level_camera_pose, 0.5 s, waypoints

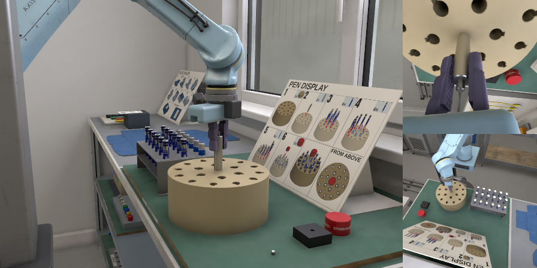R 41 183 794, 0 100 0, 72 0 69, 17. Camera 350, 0 20 98, 100 0 0
R510546448500600500572500569017

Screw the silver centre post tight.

R511546447500600500593500536015
